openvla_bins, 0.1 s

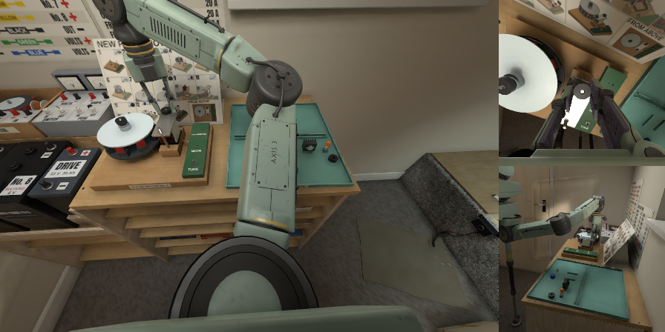R -261 -182 543, 0 62 78, 89 -35 29, 27. Base. Head -3 52. Camera 467, 0 -62 -78

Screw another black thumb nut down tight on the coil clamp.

128 128 128 128 131 133 36 128 128 128 128 128
